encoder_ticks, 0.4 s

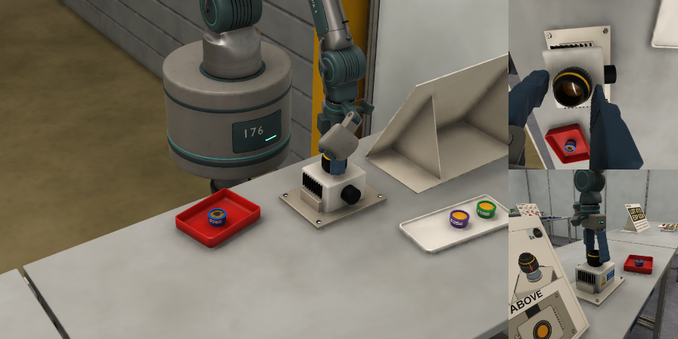R joints 0 32 116 0 32 107, 513 -4 109, 0 0 -100, 95 -30 0, 68. Torso joints 255. Base. Camera 1738 -910 1082, -73 42 -54, 50 86 -1
2051,2409,3369,2043,2414,3270,68,255,0,0,2048

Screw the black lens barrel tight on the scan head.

2040,2411,3366,2046,2413,3090,68,255,0,0,2048
